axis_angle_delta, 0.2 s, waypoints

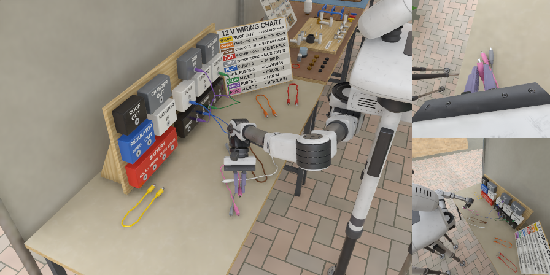R 520 286 73, -23 49 -84, 90 43 0, 12. Base. Camera 145 1166 1051, 39 -69 -61, -88 -46 -4

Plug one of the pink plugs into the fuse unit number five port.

position: 1.5 -0.7 2.5; rotation: 0.08 -0.01 -1.00 6.0; gripper: 0.0
base: 0.0 0.0 0.0
